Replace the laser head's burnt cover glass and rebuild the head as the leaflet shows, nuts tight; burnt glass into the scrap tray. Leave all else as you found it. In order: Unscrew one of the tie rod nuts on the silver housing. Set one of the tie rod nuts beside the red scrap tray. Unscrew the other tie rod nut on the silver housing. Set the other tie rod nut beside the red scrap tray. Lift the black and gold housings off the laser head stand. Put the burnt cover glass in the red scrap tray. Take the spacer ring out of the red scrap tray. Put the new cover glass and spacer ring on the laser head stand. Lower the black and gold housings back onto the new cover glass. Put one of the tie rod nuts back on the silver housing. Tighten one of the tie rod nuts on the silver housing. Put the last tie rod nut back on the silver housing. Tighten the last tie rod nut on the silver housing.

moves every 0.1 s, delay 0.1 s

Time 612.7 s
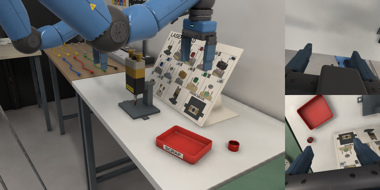C524 R542554430500600500453500588094e482520382 L451583519500600500547500412094e401541459

hold
B500496503
B502485510
B503470520
B505458528
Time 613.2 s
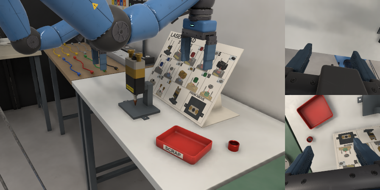C524 R542554431501600499451501587094e484520381 L450584517500600499549499413094e402541457

B506449533
B507444536
B507445537
B506450534
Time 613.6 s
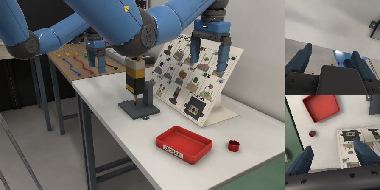C524 R551554426500600500442500581094e496520372 L450583503500600500558500419094e407541440

R498500504 B505459528
B504471520
B502486511
hold
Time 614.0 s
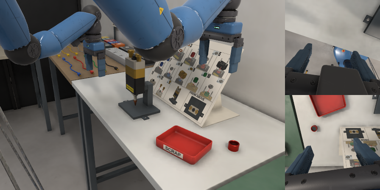C524 R557554425500600500436500577094e508520366 L451583494499600500564500423094e413541426

hold
hold
hold
hold
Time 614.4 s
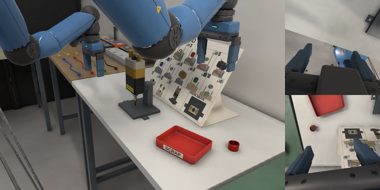C524 R555554426501600500436501577094e508520367 L449583495500600500564500423094e413541426

R502500499500501500460 L502499497
R499500506500506500460 L503499494502501498500
R494499515500512500460 L505499489505502494500
R482497522500523500460 L510499478509503489500
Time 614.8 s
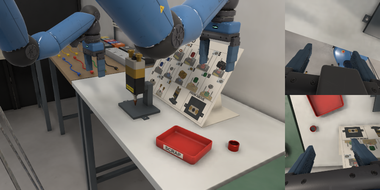C524 R556554428500600500441500581079e508519367 L451583492502600502563500423094e412541424

R471496525501534500500 L515498468512504484500
R465495527501542500500 L519496461514504481500
R462495528500546500500 L521494457515505479500
R460496527500547500500 L521493456515506478500
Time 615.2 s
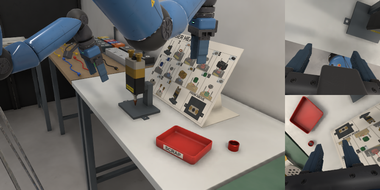C524 R543553439500600500492500600046e504517373 L458582478527594520559501419094e402546404

R459496526500547500500 L521493457514505478500
R458496525500548500500 L520494459513505478500
R458496524501548500500 L517495463512505480500
R458496522501547500500 L511495472508503485500
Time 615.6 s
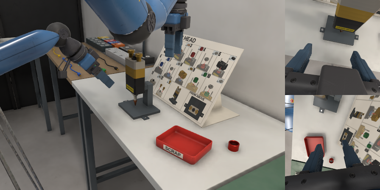C524 R524551450500600499561500580046e495515379 L467579459556575535552501415094e383543381

R458497519500547500500 L507496483505502490500
R460498516500544500500 L504499492
R465499514500539500500
R475499511501528500500
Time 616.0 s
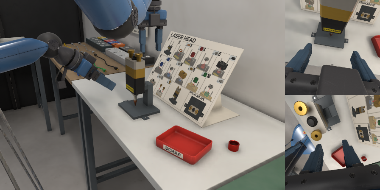C524 R505550458500600499597500523046e487514384 L470578453566565539550500414094e373539375

R485500507501517500500
R493500502500508501500
hold
R500500499500500500500
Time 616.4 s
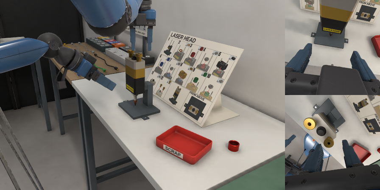C524 R500550461500600500600500500046e483512386 L470578453566565538550500414094e373539375

R501500500
hold
hold
R499500500
R499499500
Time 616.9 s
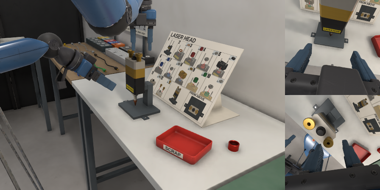C524 R500550461500600500600500500046e483512386 L470578453566565538550500414094e373539375

hold
hold
hold
R498506501
R496512502500499500500
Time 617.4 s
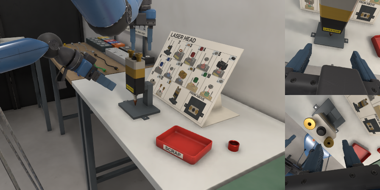C524 R500550461500600500600500500046e483512386 L470578453566565538550500414094e373539375

R495514502
R495513501500499500470
R497508501
hold
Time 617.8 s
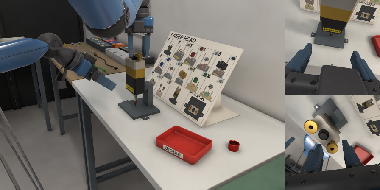C524 R497556462500600499600500502046e482513385 L470578453566565538550500414094e373539375

R500499500
hold
hold
R500499500500496500500
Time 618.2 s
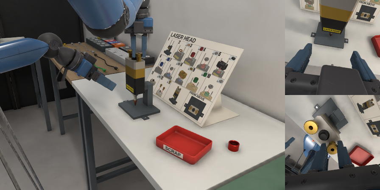C524 R497556462500600500600500502025e482513385 L470578453566565538550500414094e373539375

R500499500500475500500
R500499500500453500500
R500499500500443500500
R500499500500441501500
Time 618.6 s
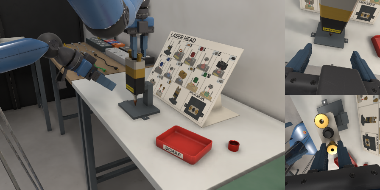C524 R497556462500600500587500549025e482513385 L470578453566565538550500414094e373539375

R500499500500442501500
R500499500500442500500
R500499500500442500500
R500499500500442500500
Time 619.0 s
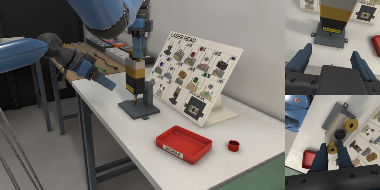C524 R497556462500600500516500599025e482514385 L470578453566565538550500414094e373539375

R500499500500442500500
R500499500500442500500
R500499500500442500500
R500499500500441500500
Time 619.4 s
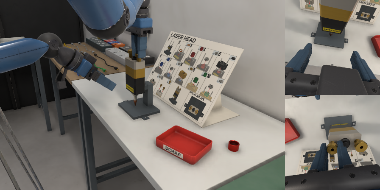C524 R497556462500600500433500574025e482514385 L470578453566565538550500414094e373539375

R500499500500441500500
R500499500500442500500
R500499500500442500500
R500499500500442500500
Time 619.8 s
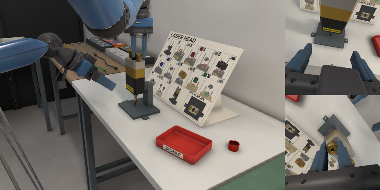C524 R497556462500600500400500493025e482513385 L470578453566565538550500414094e373539375

R500499500500442500500
R500499500500442500500
R500499500500442500500
R500499500500441500500
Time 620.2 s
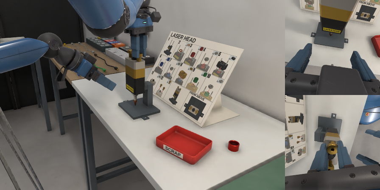C524 R497556462500600500443500418025e482513385 L470578453566565538550500414094e373539375

R500499500500441500500
R500499500500442500500
R500499500500442500500
R500499500500442500500
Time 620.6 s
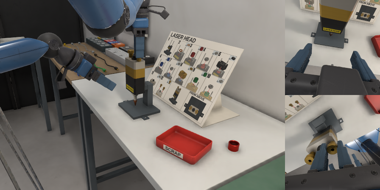C524 R497556462500600500529500404025e482513385 L470578453566565538550500414094e373539375

R500499500500442500500
R500499500500446500514
R500499500500466500509
hold
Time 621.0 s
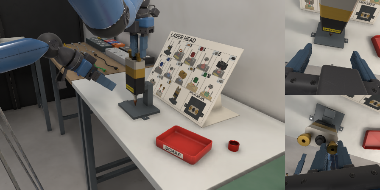C524 R497556462500600500590500456025e482513385 L470578453566565538550500414094e373539375

hold
hold
R500499499500500500500
R500500499500504500500
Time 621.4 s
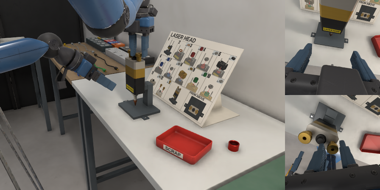C524 R497556462500600500591500459034e482513385 L470578453566565538550500414094e373539375

R500500499500525500500
R500500500500547500500
R500500500500556500500
R500500500500558500500
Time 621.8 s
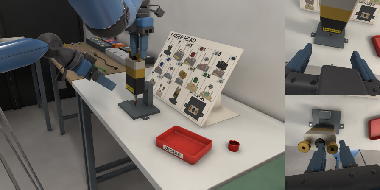C524 R497556462500600500562500421034e482513385 L470578453566565538550500414094e373539375

R500500500500558500500
R500499500500558500500
R499499500500559500500
R499500499500559500500
